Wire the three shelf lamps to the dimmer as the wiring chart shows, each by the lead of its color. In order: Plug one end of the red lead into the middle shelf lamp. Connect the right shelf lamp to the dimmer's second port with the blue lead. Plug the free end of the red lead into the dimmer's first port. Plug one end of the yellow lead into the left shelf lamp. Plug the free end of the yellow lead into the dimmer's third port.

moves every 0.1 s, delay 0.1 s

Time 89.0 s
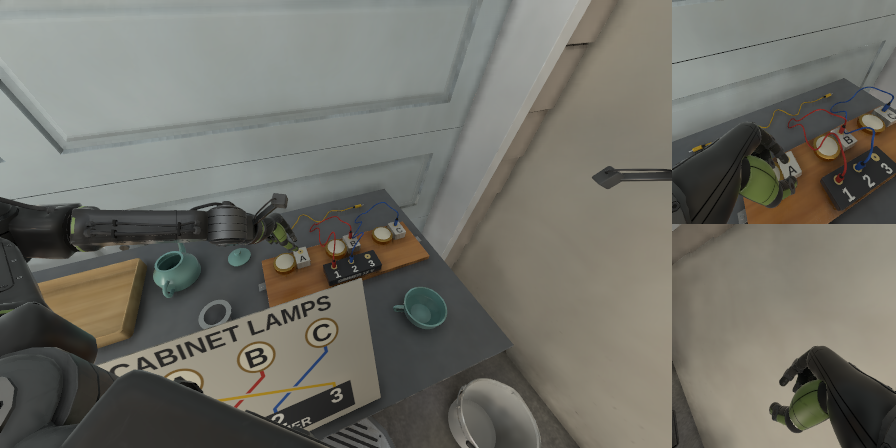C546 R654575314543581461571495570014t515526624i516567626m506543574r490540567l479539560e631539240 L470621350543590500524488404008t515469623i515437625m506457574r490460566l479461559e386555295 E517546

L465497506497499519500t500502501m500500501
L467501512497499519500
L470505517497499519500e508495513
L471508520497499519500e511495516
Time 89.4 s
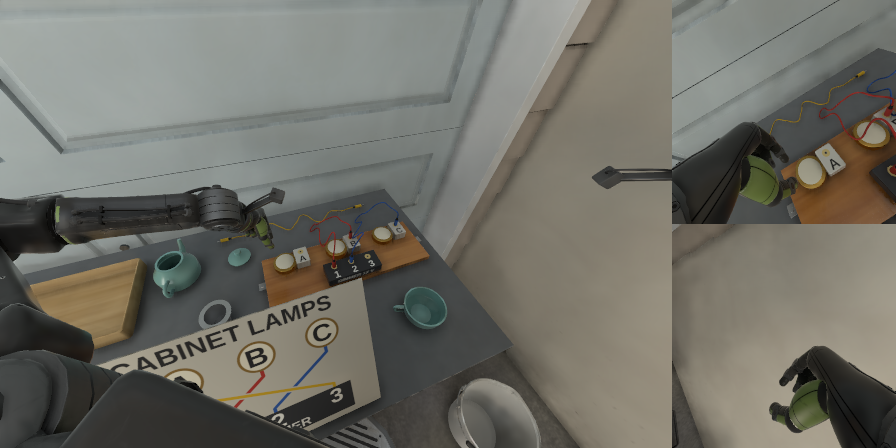C546 R654575314544581461571495570014t515526624i516567626m506543574r490540567l479539560e631539240 L454622354517598495529491405011t515472625i516434626m506457575r490460566l479461559e387554297 E517546

L471508521497499519500e513497516
Re499500501 L470508521497499519500e514498516
L470507520498499519500
L471506520498499519500
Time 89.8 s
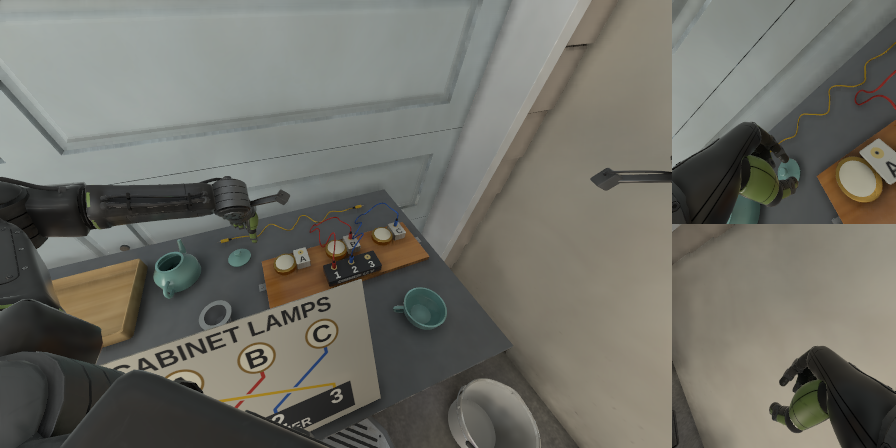C546 R654575314544581461571495570014t515526624i516567626m506543574r490540567l479539560e631539240 L440625363489599490532494406011t515471625i516434626m506457575r490460566l479461559e393552303 E517546

L471507521498499519500
L470509522498499519500
L470511521497499519500
L469516521497499519500e523505519
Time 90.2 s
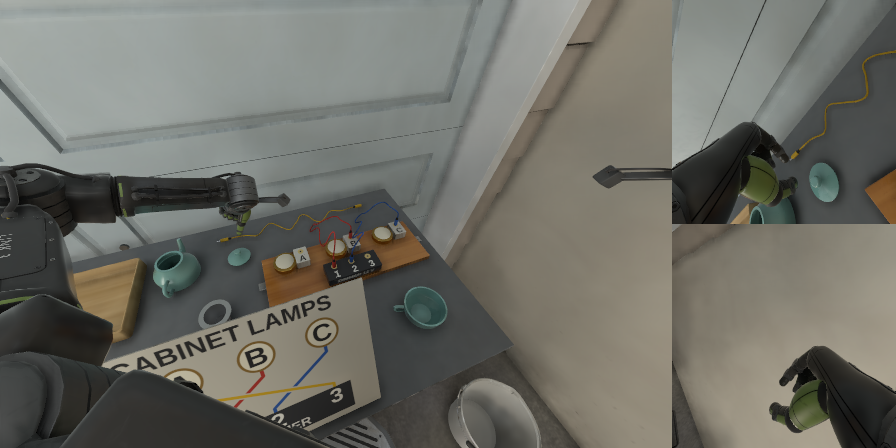C546 R654575314544581461571495570014t515526624i516567626m506543574r490540567l479539560e631539240 L426629372462591486535500406011t515471625i516434626m506457575r490460566l479461559e400554310 E517546

L469522521498499519500
L469527520498499519500
L471531518498499518500
L476531515499500515500
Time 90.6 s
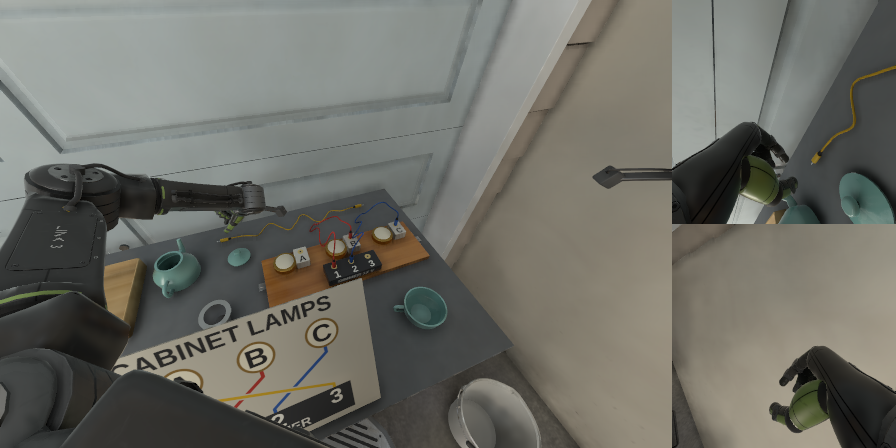C546 R654575314544581461571495570014t515526624i516567626m506543574r490540567l479539560e631539240 L411639381438576480536505407011t515471625i516434626m506457575r490460566l479461559e411561318 E517546

L483529510499500511500
L491521504
L496513500501501502500e506516500
L498506499
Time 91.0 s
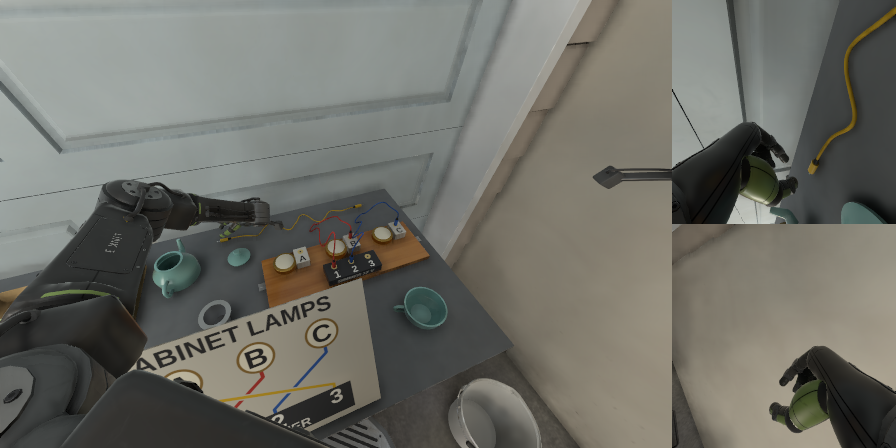C546 R654575314543581461571495570014t515526624i516567626m506543574r490540567l479539560e631539239 L405649385429567479535508407011t515471625i516434626m506457575r490460566l479461559e418569320 E517546

hold
hold
hold
hold
L500504499
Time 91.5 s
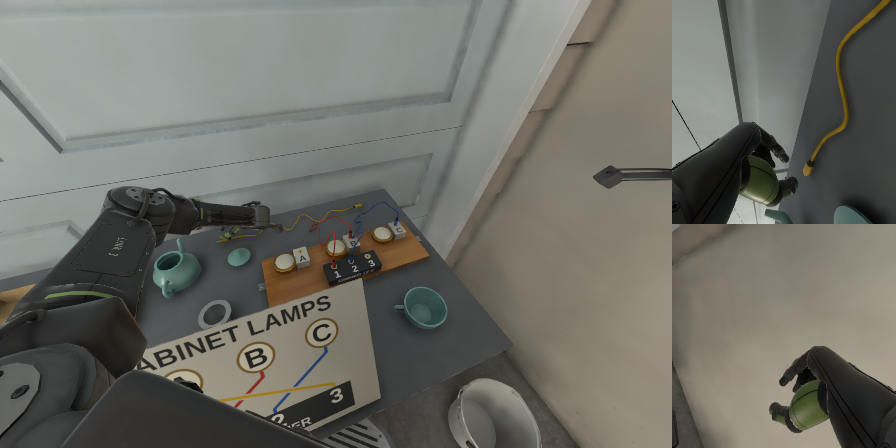C546 R654575314543581461571495570014t515526624i516567626m506543574r490540567l479539560e631539240 L404650385428567480535509407011t515471625i516434626m506457575r490460566l479461559e418570320 E517546

L500510499
L500516498
L500517498
L500513499
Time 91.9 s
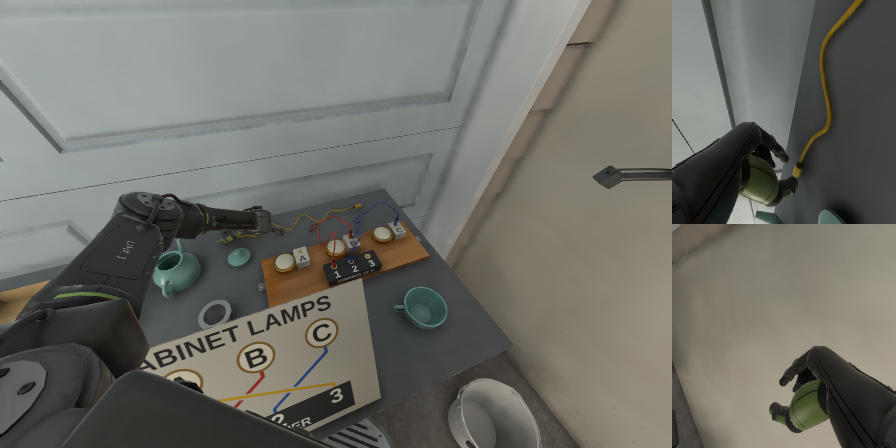C546 R654575314543581461571495570014t515526624i516567626m506543574r490540567l479539560e631539240 L404657385428567479535509407011t515471625i516434626m506457575r490460566l479461559e421575320 E517546

L500508499500500500500
hold
hold
Lt505501500
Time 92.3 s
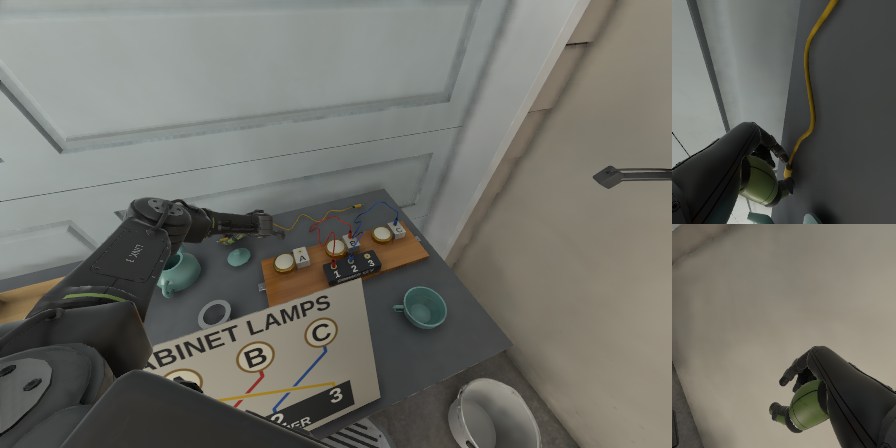C546 R654575314543581461571495570014t515526624i516567626m506543574r490540567l479539560e631539240 L405658385428566479535509407010t512471624i516434626m506457575r490460566l479461559e422576320 E517546

hold
Lt505495501i500506500
L498502499t504496501
Lt504495500i501507499
L498503499t504493500i501507500
Lt504493500i501507500
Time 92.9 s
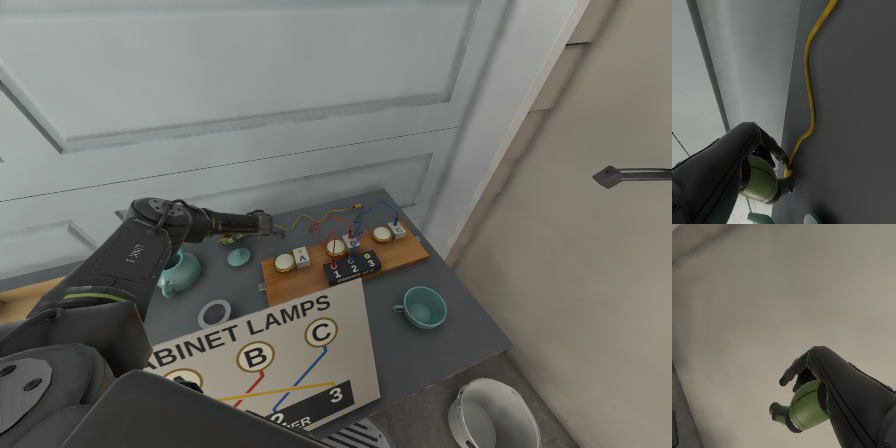C546 R654575314543581461571495570014t515526624i516567626m506543574r490540567l479539560e631539240 L404658385428566479535509407004t512467625i516440626m506457575r490460566l479461559e422576320 E517546

L499504498t503494500i501507500
Lt503496499i501506498
Lt504492497i502510496m500500498r500500499
Lt504487496i502515494m500500497r500500497l500500497
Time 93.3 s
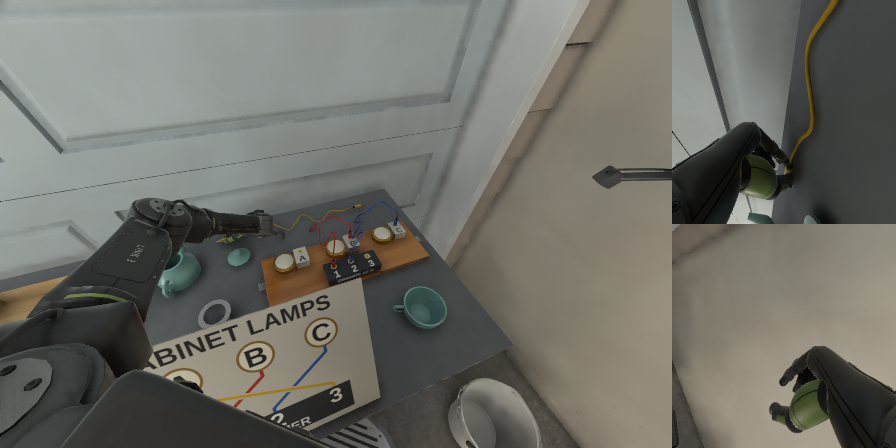C546 R654575314543581461571495570014t515526624i516567626m506543574r490540567l479539560e631539240 L404658385428566480535509407000t512465625i516442627m506456574r490460566l479461559e422577320 E517546

Lt504487496i503517494m500500497
L499505497m500500497r500500497
L499506497m500500497r500500497l501499498
L499507497m500500497l501499498
Lm500500497r500500497l501499498
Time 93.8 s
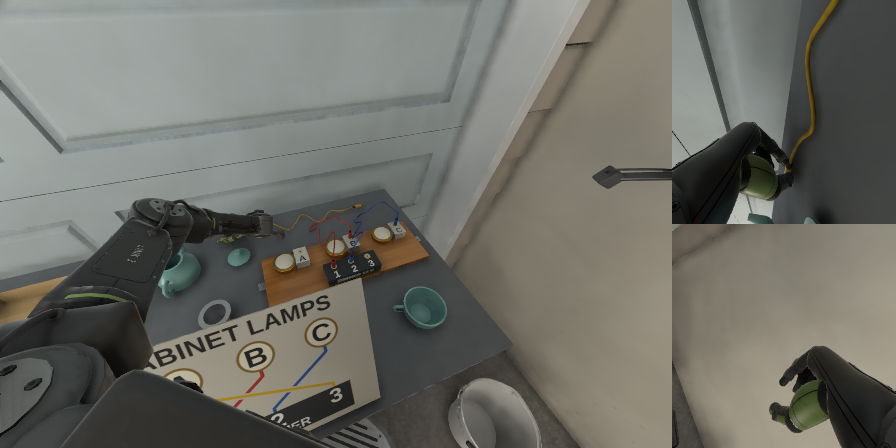C546 R654575314543581462571495570014t515526624i516567626m506543574r490540567l479539560e631539240 L404658386428566480535510407000t512464624i516442626m506456570r490460561l479460555e422577320 E517546

L499506497m500500497l500500498
L499501497m500500497r500499497l500500498
L499495498
L500486499t503488496m500500497r500499498l500499498
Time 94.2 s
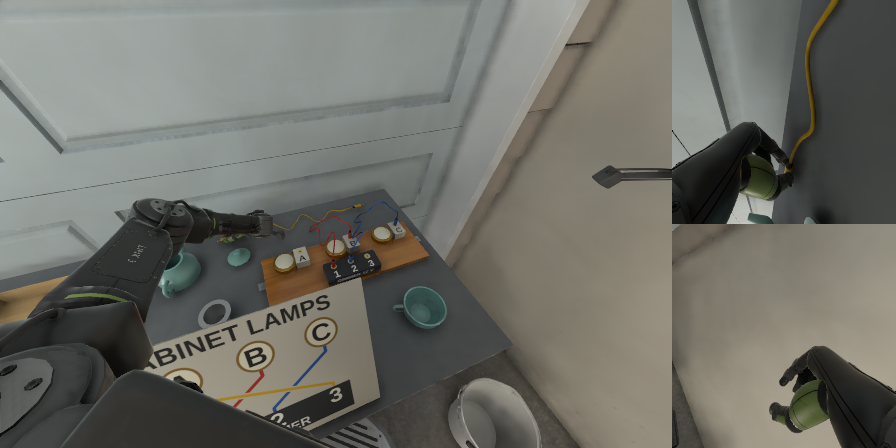C546 R654575314543581461571495570014t515526624i516567626m506543574r490540567l479539560e631539240 L404658385428566480535509407000t513464624i516443626m506456566r490459558l479460553e422576320 E517546

L503477500500500498500t502489496i502513495r500499498
L513475501501500497500t501492498i501509497m500499498r500499499l500499499
L523478504502500495500t502493498i501507498m500499500r500499500l500500501e502487504
L534483507502500493500t502492498m500500502r500499501e511490507
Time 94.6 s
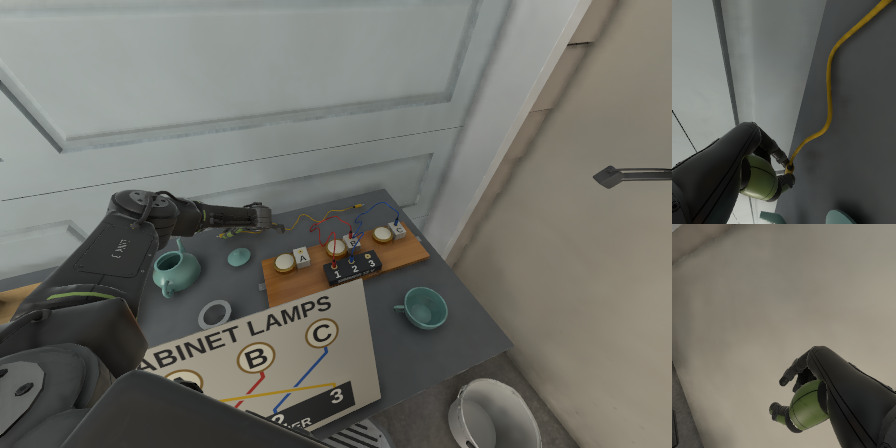C546 R654575314544581461571495570014t515526624i516567626m506543574r490540567l479539560e631539240 L409650386430569480535509407001t513466625i516444626m506455563r490458556l478459551e419570320 E517546

L540487509503500491500r500500502l501501502e515492508
L539489506503500490500e510495505
L535490502504500488500e504495503
L529488497505500486500
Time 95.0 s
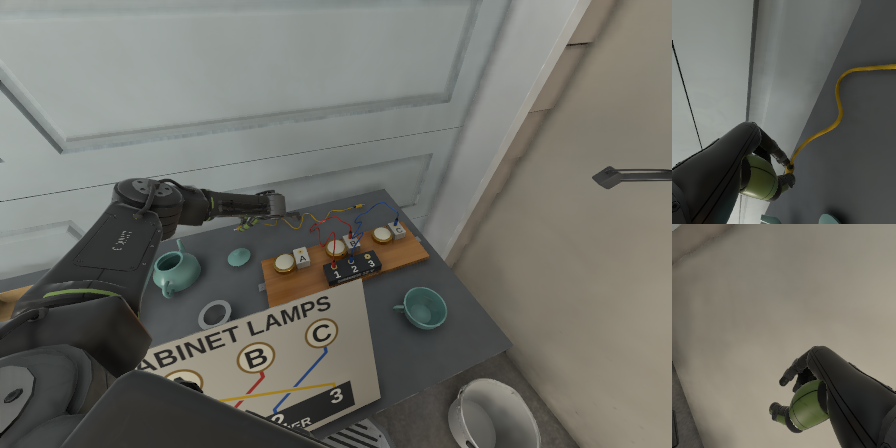C546 R654576314543581461571495570014t515526624i516567626m506543574r490540567l479539560e631539239 L425646389440579484536508407001t513465625i516443626m506456565r490458559l479459553e422567322 E517546

L524486493506500484500
L522485491506500482500t501492498i501508497m500500501
L522486490506501482500
L522487490506501482500
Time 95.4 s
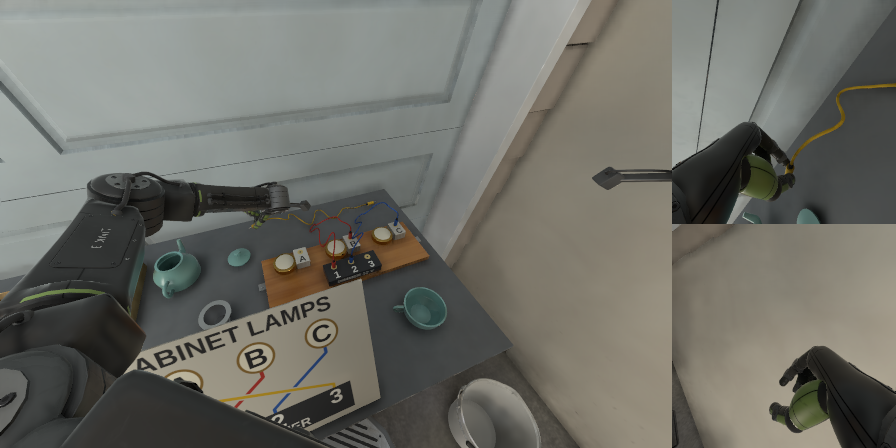C546 R654575314543581461571495570014t515526624i516567626m506543574r490540567l479539560e631539240 L437641387461592492537507408001t513466625i516444626m506456566r490458559l479460553e414563319 E517546

L522486490506500482500i501507498
L521486491505500482500
L521487491505501482500
L520489491506501482500e485497490
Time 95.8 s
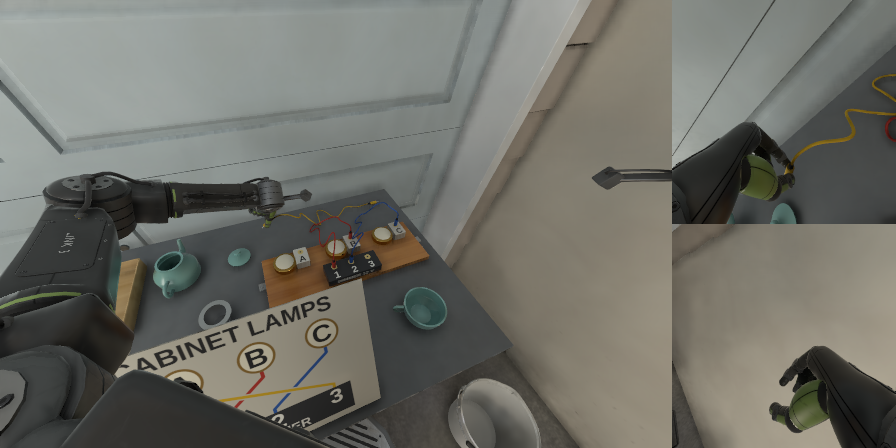C546 R654576314543581461571495570014t515526624i516567626m506543574r490540567l479539560e631539240 L448635384487599501538506408001t513465625i516443626m506456566r490458559l479460553e406561314 E517546

L517490492506500484500e487497491
L513492494504500488500
L509495496502500492500
L505497497501500495500
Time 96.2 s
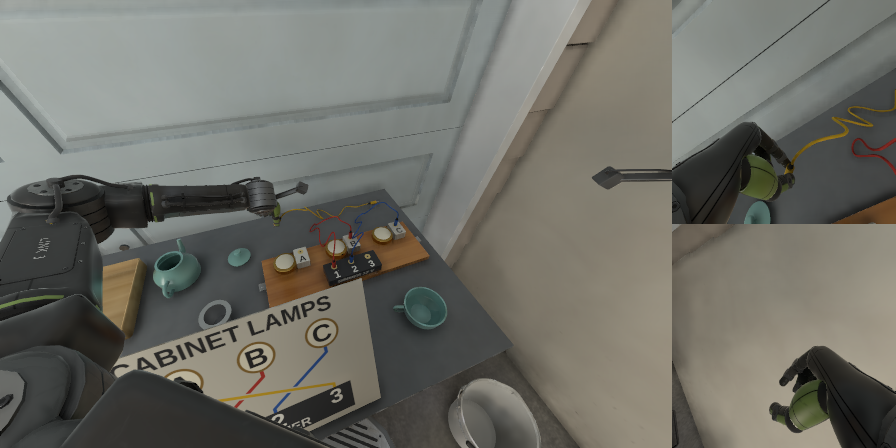C546 R654575314543581461571495570014t515526624i516567626m506543574r490540567l479539560e631539240 L456632382508599508539504408001t513465625i516443626m506456566r490458559l479460553e402561311 E517546

hold
hold
hold
hold
L502498496501501497500
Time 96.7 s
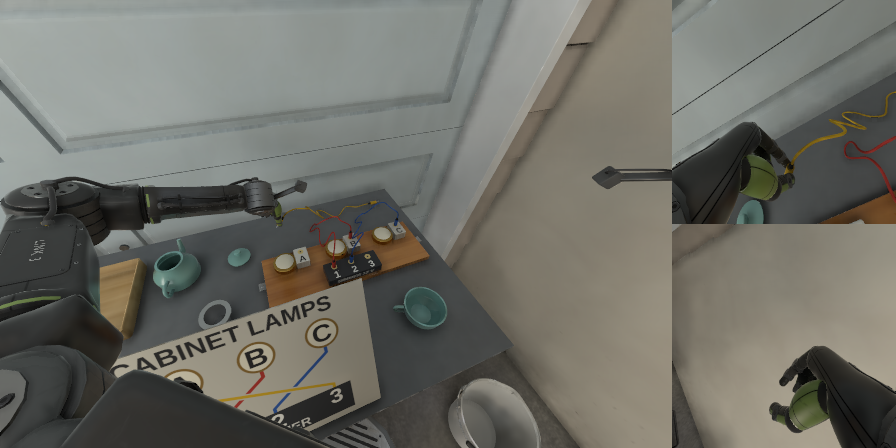C546 R654575314544581461571495570014t515526624i516567626m506543574r490540567l479539560e631539240 L457631381511599509539504408001t513465625i516443626m506456566r490458559l479460553e401561311 E517546

L504498492502501494500
L507498486504500490500
L510497481505500486500
L512496478505500483500
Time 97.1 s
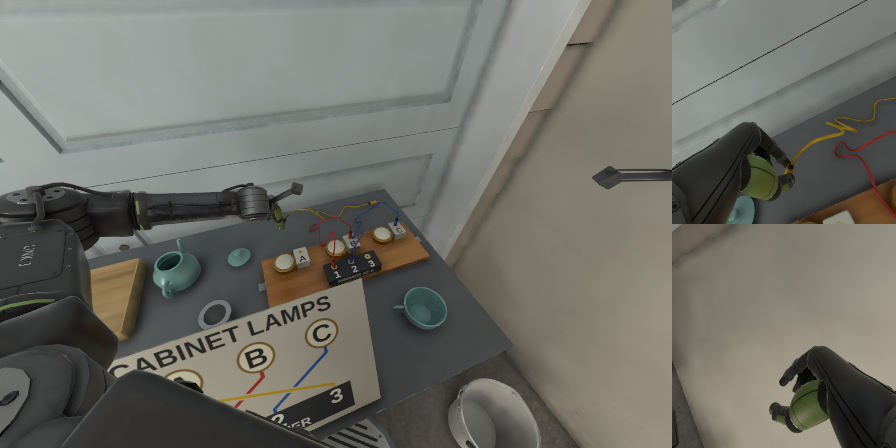C546 R654575314543581461571495570014t515526624i516567626m506543574r490540567l479539560e631539240 L461631376525596514539503408001t513465625i516443626m506456566r490458559l479460553e396562306 E517546

L513496477505500481500
L514497477506501481500
L515498478506501482500
L514500480506500483500
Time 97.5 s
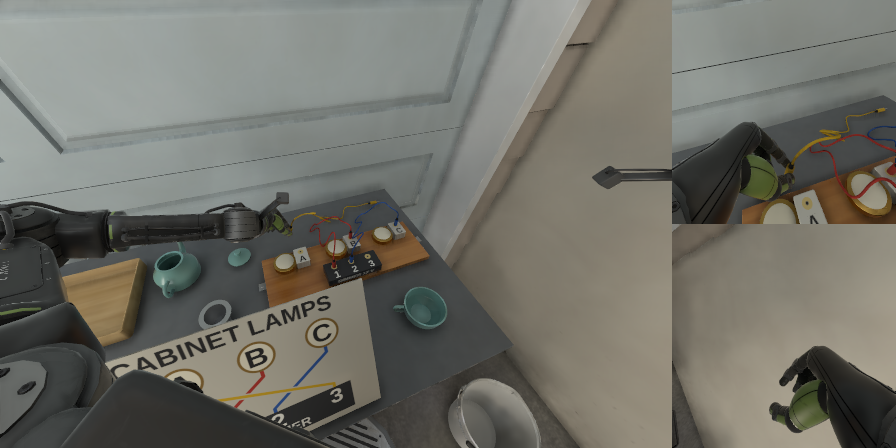C546 R654575314543581461571495570014t515526624i516567626m506543574r490540567l479539560e631539240 L468629367550584521539500408001t513465625i516443626m506456566r490458559l479460553e390564299 E517546

L512503483505500484500
L508510489503501488500
L504516495502501492500t500493498
L501520499501500496500e505510503
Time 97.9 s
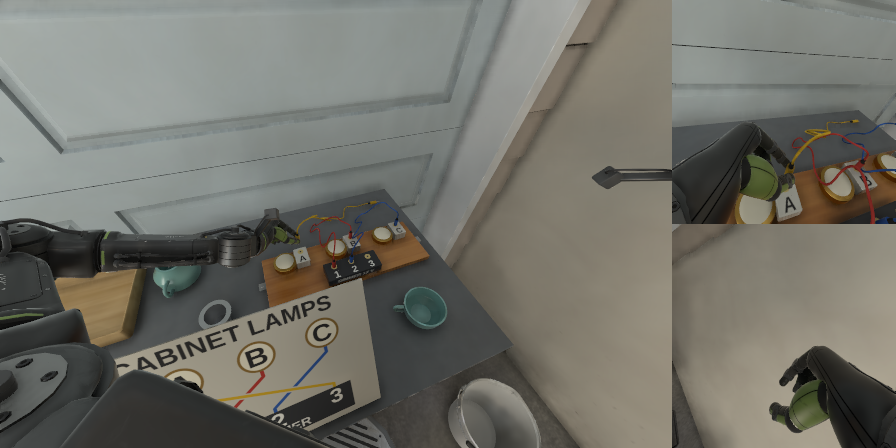C546 R654575314543581461571495570014t515526624i516567626m506543574r490540567l479539560e631539240 L472633363564573525538498408001t513465625i516443626m506456566r490458559l479460553e388568296 E517546

L499519501e505508504
L498513501e504504504
L499508499
hold
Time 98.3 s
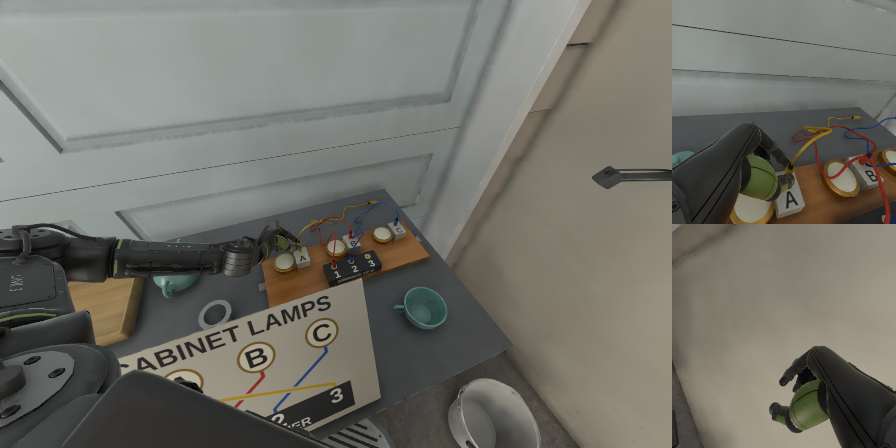C546 R654575314544581461571495570014t515526624i516567626m506543574r490540567l479539560e631539240 L472639363565572525538498408001t512465625i516443626m506456566r490458559l479460553e390571297 E517546

L500500499
hold
hold
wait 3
L500501499
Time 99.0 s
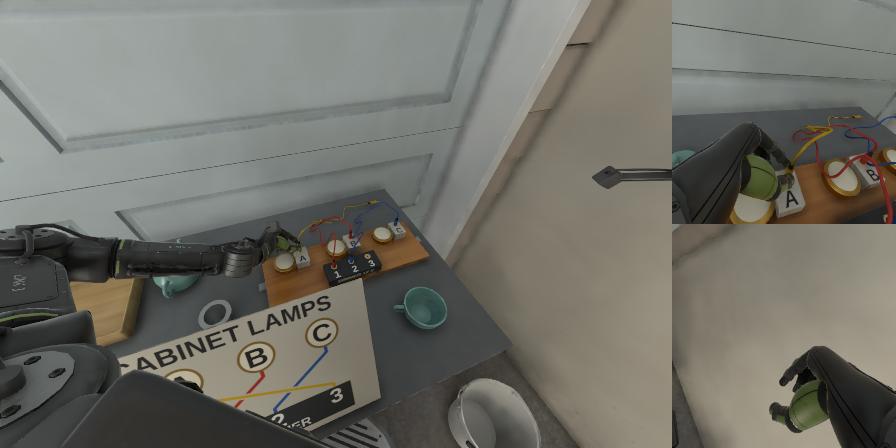C546 R654575314543581461571495570014t515526624i516567626m506543574r490540567l479539560e631539240 L472640363565572525538498408001t512465625i516443626m506456566r490458559l479460553e390571297 E517546

L500502499
L500502499
L500501500
hold
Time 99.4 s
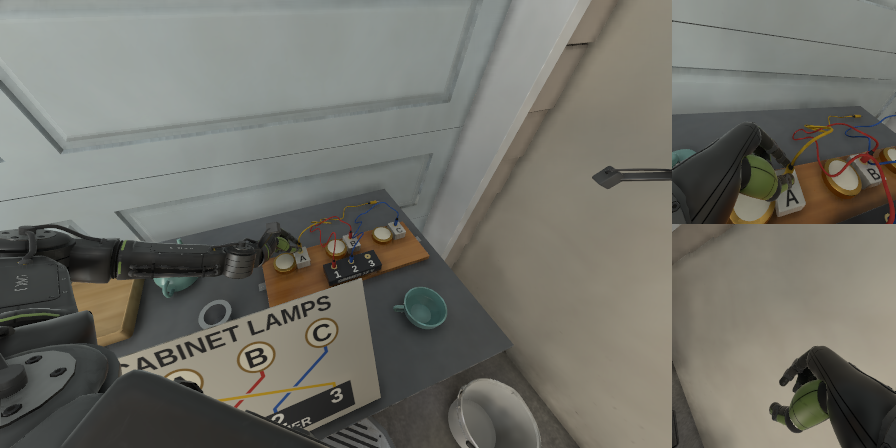C546 R654575314543581461571495570014t515526624i516567626m506543574r490540567l479539560e631539240 L472641363565572525538498408000t512465625i516443626m506456566r490458559l479460553e391571298 E517546

L500500499
hold
hold
hold
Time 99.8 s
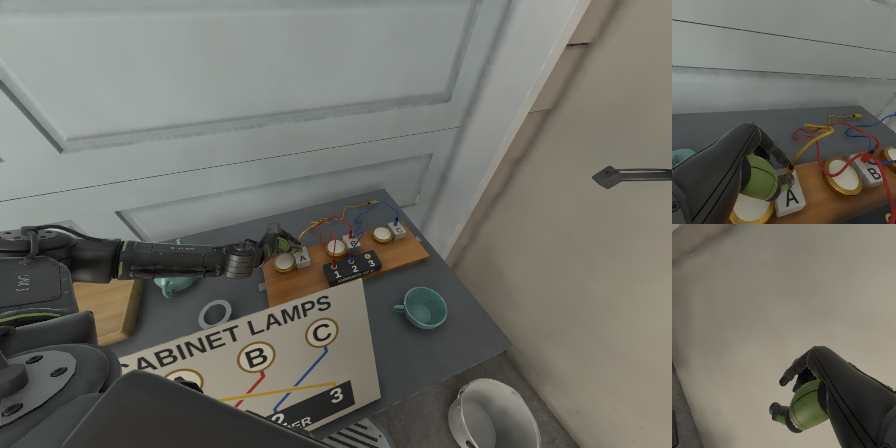C546 R654575314543581461571495570014t515526624i516567626m506543574r490540567l479539560e631539240 L472641363565572525538498408000t512465624i516443626m506456566r490458559l479460553e391572298 E517546

L499500499t502492498i502509497
L500502499t502491498
L500504499m500500499r500500499
L500505499t501491497l500499499
L500504499t501489497i501510497m500500498r500499499
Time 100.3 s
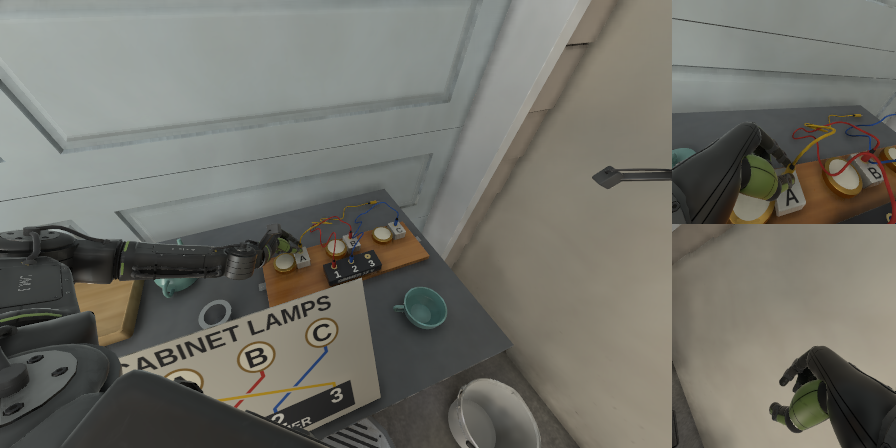C546 R654575314543581461571495570014t515526624i516567626m506543574r490540567l479539560e631539240 L472642363565572526538498408000t513465625i517444626m506456566r490458558l479459553e391572298 E517546

L500503499500500500500t501491497i501508497
Lt500497499i500503499m500500501r499500500l500501500
Lt500501500i500499500r500501501l500501501
Lt500504500i500497500m500500501
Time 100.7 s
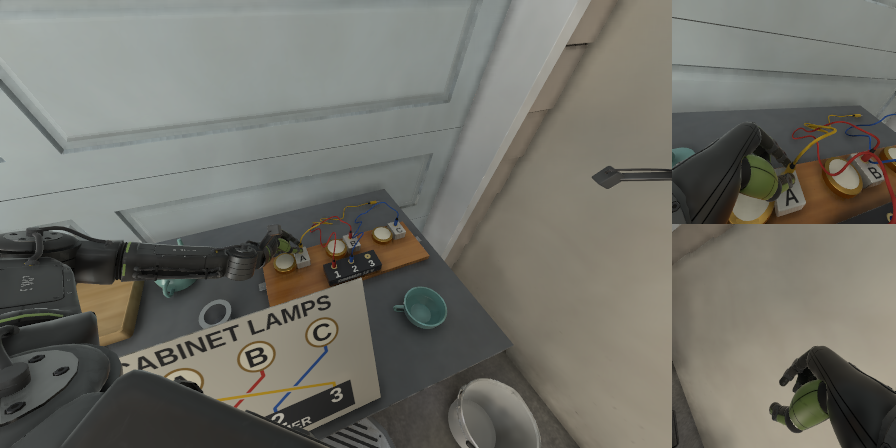C546 R654575314543581461571495570014t515526624i516567626m506543574r490540567l479539560e631539241 L473643364565572526538499408001t513465625i517443626m507456565r490458558l478459552e391573298 E517546

Lt500505500i500495500
Lt501505500i499494499m500500502r500500502l500500502
Lt502502500m500499504l500500503
Lt502500500i499498500m500501506r500500502l500500503
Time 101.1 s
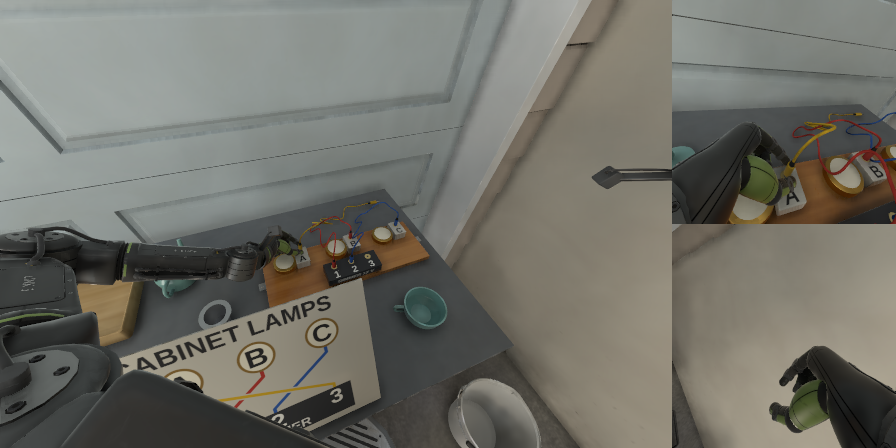C546 R654575314544581461571495570014t515526624i516567626m506543574r490540567l479539560e631539240 L473643363565572526538498408009t514471625i516438625m507456567r490459560l478460554e391573298 E517546

Lt501500500i499499500m500501505r500500502l500500503
L499498499m500501504
L500496499r500500502
L500492500r500500502l501500501
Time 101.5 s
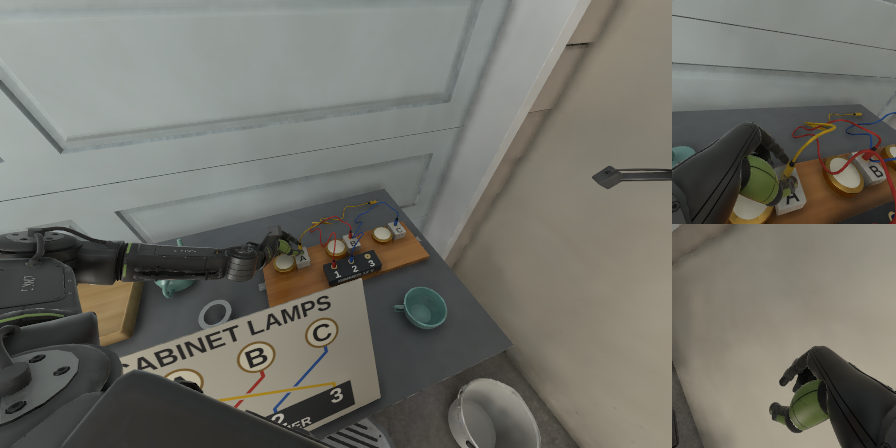C546 R654575314543581461571495570014t515526624i516567626m506543574r490540567l479539560e631539240 L472643363565572526538498408009t515471625i515436625m507457573r490459562l478460558e391573298 E517546

L500488499
L500487499r500500502
L500489499l500501501
L500493499r500501501
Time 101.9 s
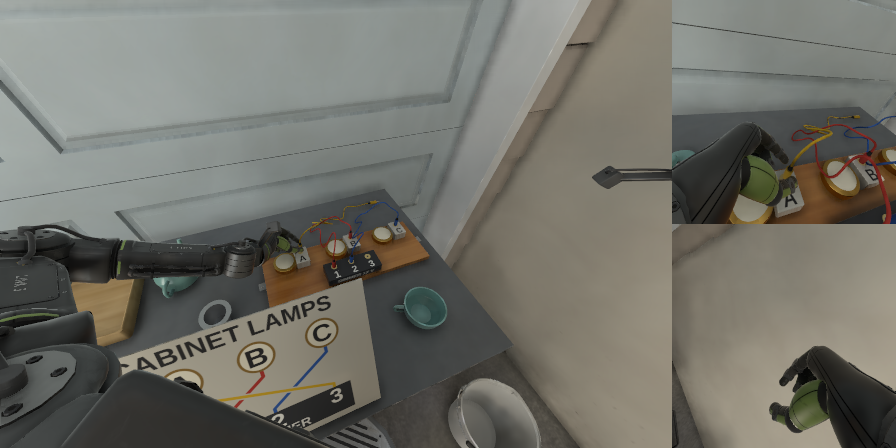C546 R654575314543581461571495570014t515526624i516567626m506543574r490540567l479539560e631539240 L473639363565572526538499408010t515471625i515436625m507457574r490459564l479460559e390571297 E517546

Lr500501501
hold
hold
L500499501t500497499i500502499
L501498502t501492498i501507498m500500499r500500499l501500499
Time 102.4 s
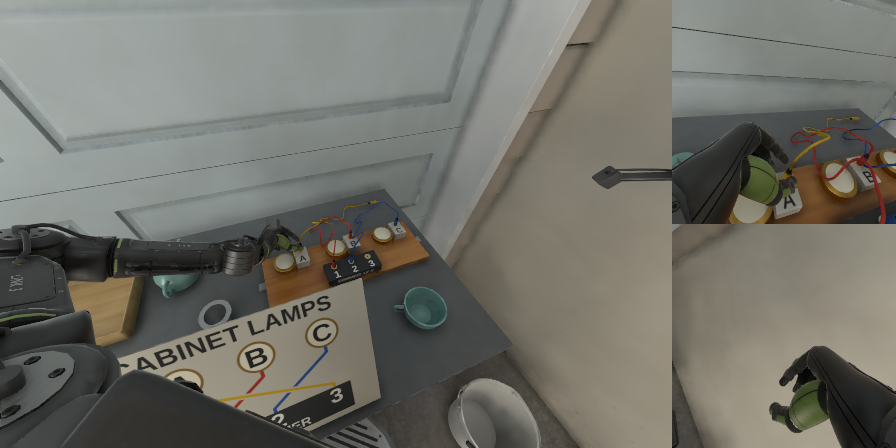C546 R654575314543581461571495570014t515526624i516567626m506543574r490540567l479539560e631539240 L473638363565572526538498408009t515470624i515436625m507457574r490460566l478461559e390570297 E517546

Lt500495500i500504500m500500501r500500501l501500500
Li500501501
Lt500499501i500501501l500500501
Lt500497500i500503500
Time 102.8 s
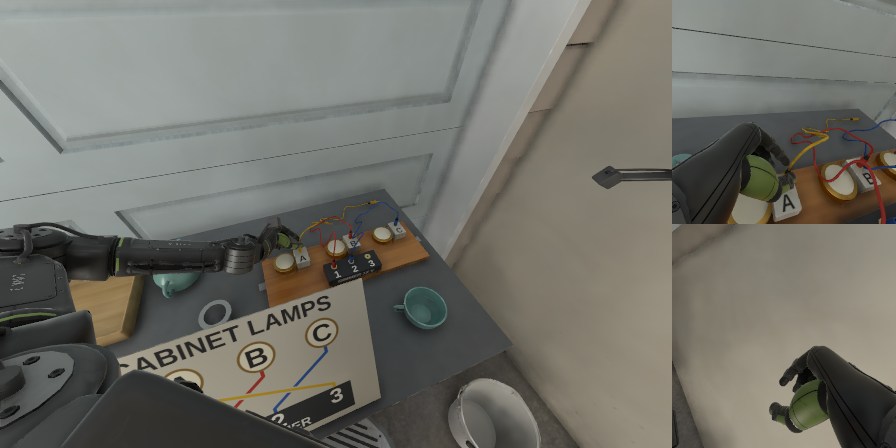C546 R654575314543581461571495570014t515526624i516567626m506543574r490540567l479539560e631539240 L473638364565572526538498408002t515465624i516440625m507457575r490460566l479461559e390570298 E517546

Li501504500
Lt500495498i501505498m500500499r500500499l500500499
Lt500499500i500502500m499500500l500501500
Lt500495499i500505499m500500499l500500499
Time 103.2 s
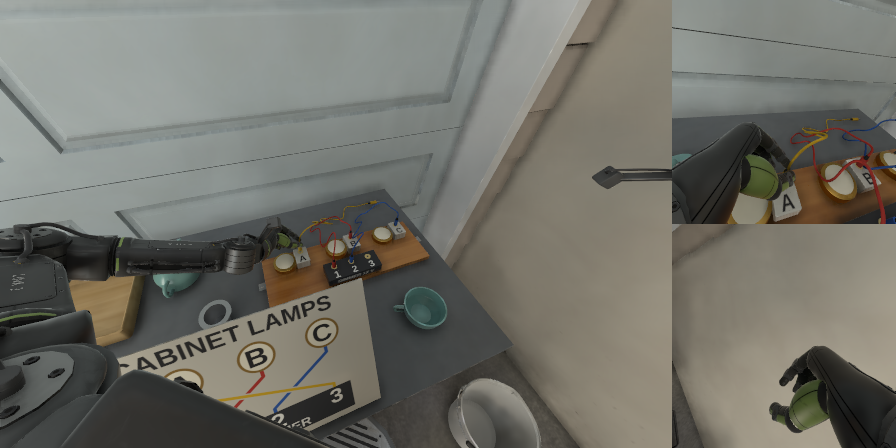C546 R654575314543581461571495570014t515526624i516567626m506543574r490540567l479539560e631539240 L473638364565572526538498408000t515462624i516443625m506457574r490460566l479461559e390570298 E517546

Lt501489496i502511496m500500497r500500497l500500498
Lt502483494i503516494l501500497
Lm500500497r500500497l501499497
Lm500500497r500500497
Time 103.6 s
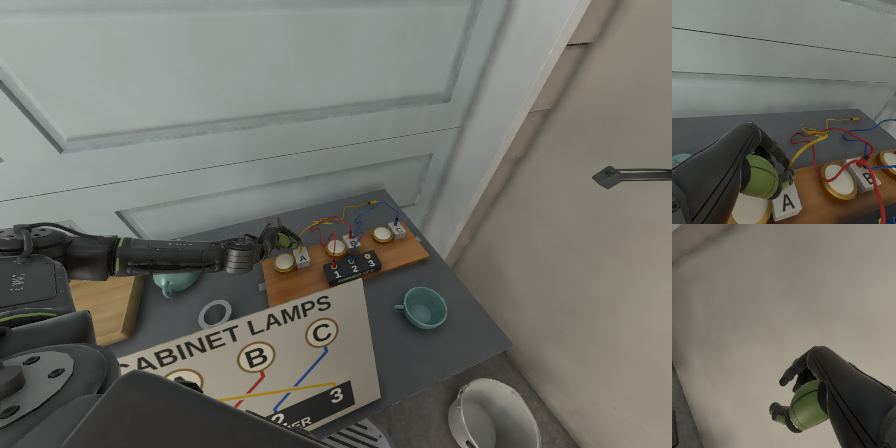C546 R654575314543581461571495570014t515526624i516567626m506543574r490540567l479539560e631539240 L473638364565572526538498408000t516461624i517445625m506457571r491460563l479461556e390570298 E517546

L499500499m500500497l500500498
L498501499t501487495i502513495m500500497r500500497l500500498
L498503499t500489496i501511496m500500497l500500498
L498505498t500490497i501510497m500500497r499500497l500499498
L499509498t500491497i501509497m500500497r499499498l500499498
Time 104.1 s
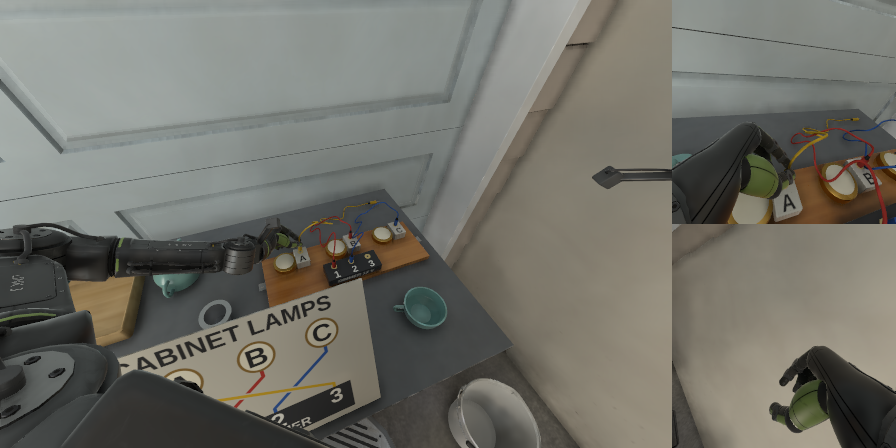C546 R654575314543581461571495570014t515526624i516567626m506543574r490540567l479539560e631539240 L473638364565572526538499408000t516461624i517445625m507456567r491460559l479460554e390571298 E517546

L499511499m500500497l500499498
L498513499t499493498i500507498m500499498r500499499
L498514498t498494498i500505498r500498499
L498514498m500500501r500499500l500500501
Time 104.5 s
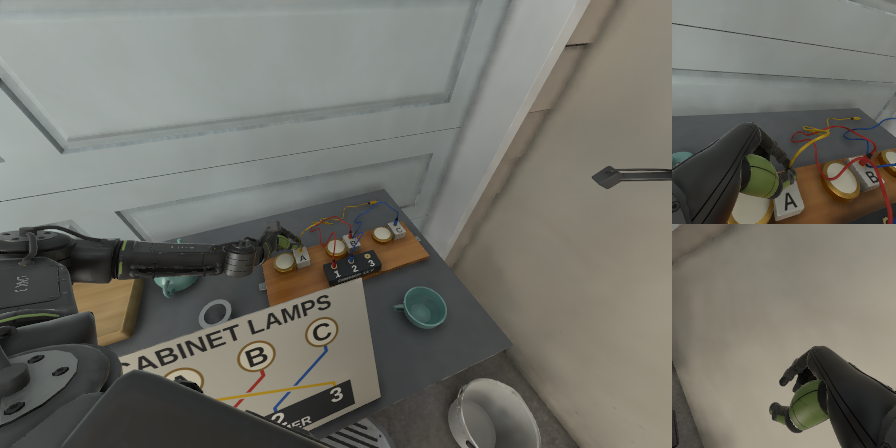C546 R654575315543581462571495570014t515526624i516567626m506543574r490540567l479539560e631539241 L472640365565571527538499408000t518462624i517445625m507456563r490459557l478459551e391572298 E517546

L497515498t497495499i500504499m500500502r500500501
L497515497t497492498i501505498m500500503r500500502l501500502
L497515497i501506498
hold
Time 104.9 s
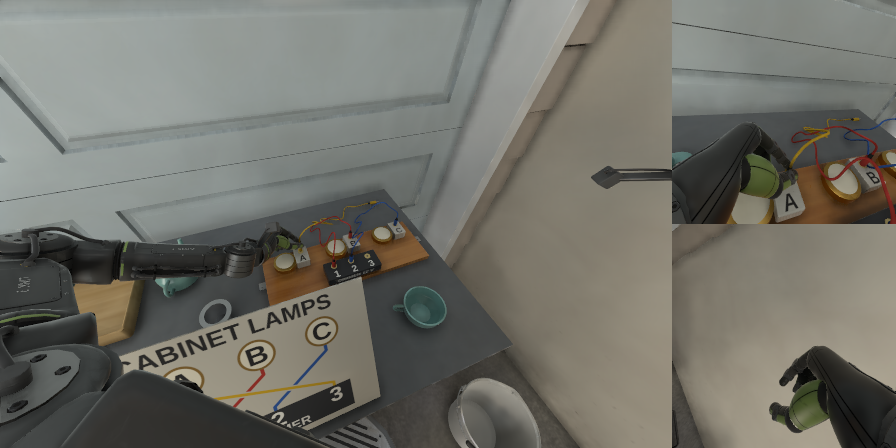C546 R654575315543581462571495570014t515526624i516567626m506543574r490540567l479539560e631539242 L472641365565571527538500408000t520463625i517446625m507456566r490458558l479459553e390573298 E517546

Lt496491497
hold
Lt496489497i500507498m500500499r500500499l500500499
L499509498
L499507498t496494498i500502499m500500501r500500501l500501501
L498505498t496503499i499493500m500501505r500501505l500500503
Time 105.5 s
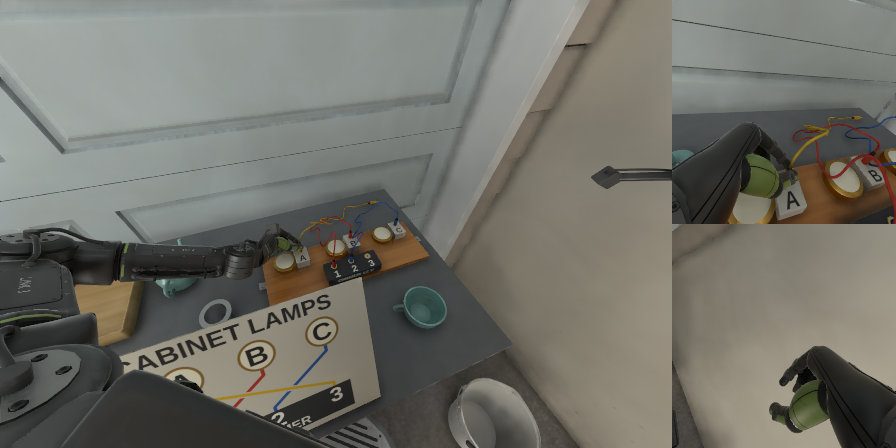C546 R654575315543581462571495570014t515526624i516567626m506543574r490540567l479539560e631539241 L472641365565571527538500408000t519463625i516446625m507456566r490458558l479459553e391573298 E517546

L497502498t496510499i499488500m500500505r500501504l500501503
L497498497t495511500i498487501m500499504
L496493497t496509500m500500502r500500502l500500502
L495490496t499503500i499497500m500500502l500500502
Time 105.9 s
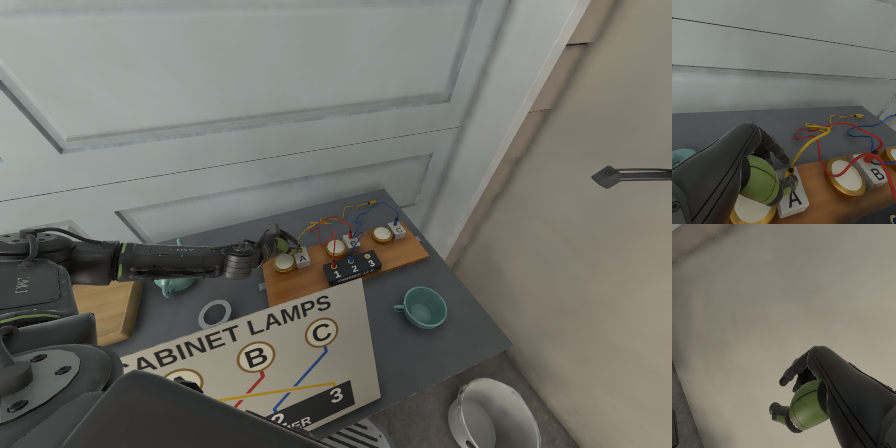C546 R654575314543581461571495570014t515526624i516567626m506543574r490540567l479539560e631539240 L471641363565572526538498408013t515473624i515434625m507455571r490459562l478460556e390572296 E517546

L490487495r500500502
L486482495t501500500m499500502r500500502l500500502
L482475494
L480468493t500503500i500497500m500501501r500501501l501500501
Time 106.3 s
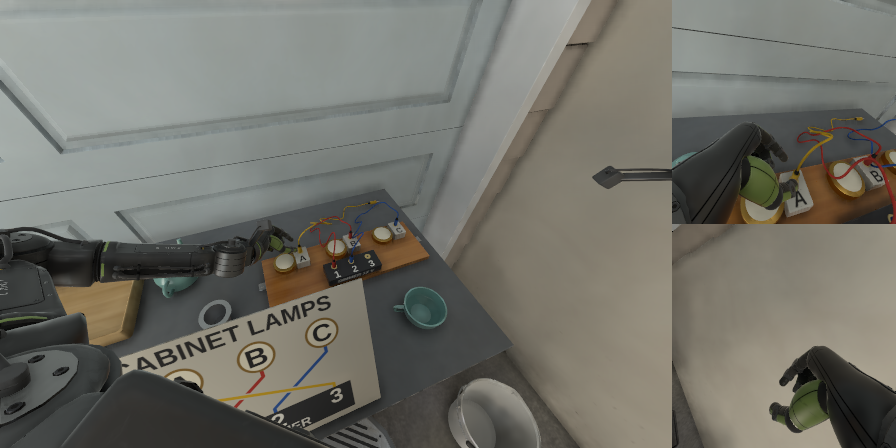C546 R654575314543581461571495570014t515526624i516567626m506543574r490540567l479539560e631539240 L466635362565572526538499408016t515475624i515432625m506456574r490459565l478460559e385566291 E517546

L480459495
L481452498t500505500i500495500l501501500
L483448500
L485446502t500505500i500494500
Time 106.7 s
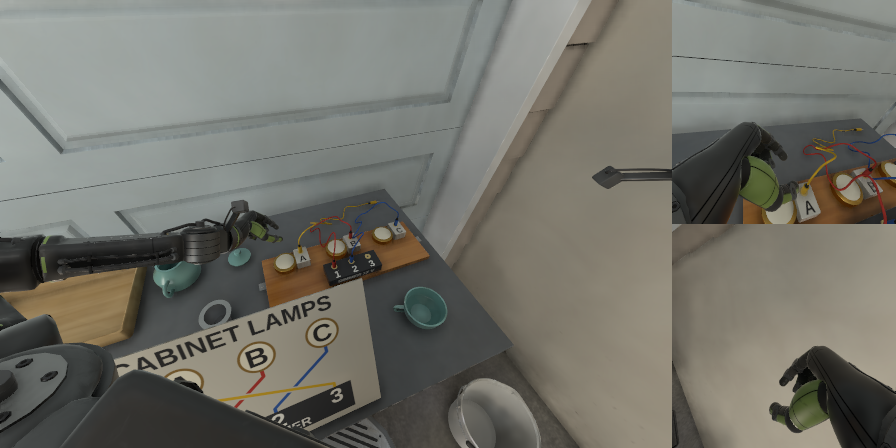C546 R654575314544581461571495570014t515526624i516567626m506543574r490540567l479539560e631539240 L458617360565572526539499408021t515479624i515428625m506457574r490460566l479461559e378557280 E517546

L486446503t500508500i500492500
L485447504t500505500i500495500
L483450506t500515500i500486500
L480452509t500505500i500496500
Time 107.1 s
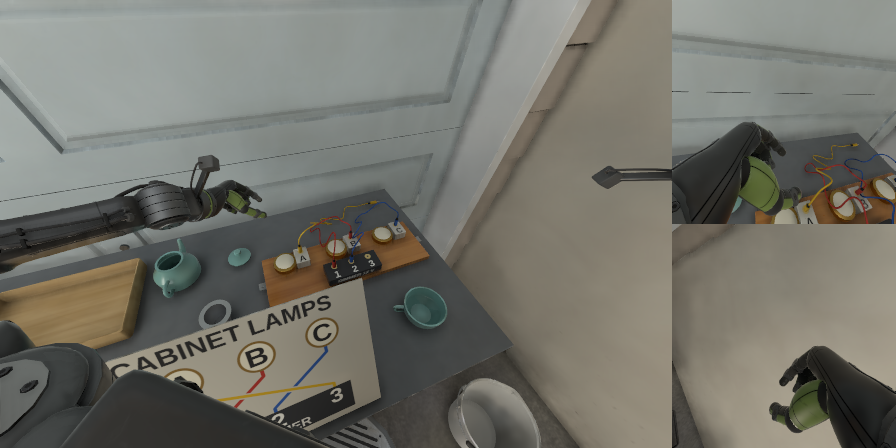C546 R654575314543581461571495570014t515526624i516567626m506543574r490540567l479539560e631539240 L451594362565572526538499408032t515486624i515420625m506457574r490460566l479461559e375553272 E517546

L478457510t500514500i500487500
L478461509t500515500i500485500
L482470507
L488480505
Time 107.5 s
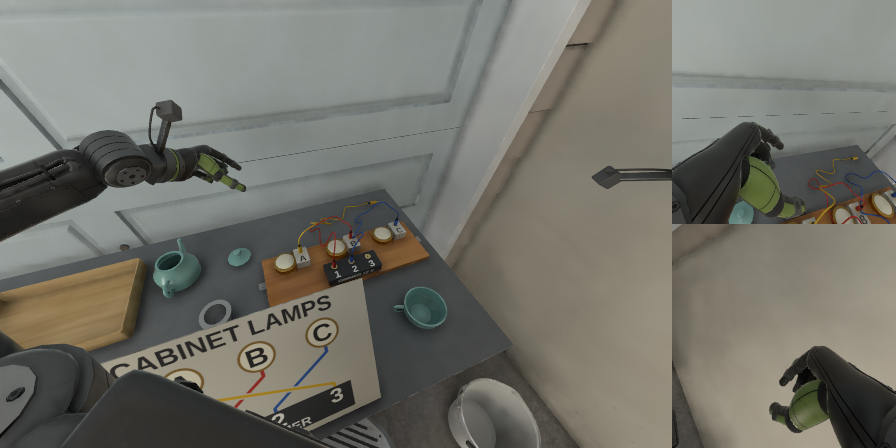C546 R654575314544581461571495570014t515526624i516567626m506543574r490540567l479539560e631539240 L442576367565572526538499408061t514505625i515401626m506457574r490460566l479461559e375551270 E517546

L495490502t501501500
hold
L500499499
hold
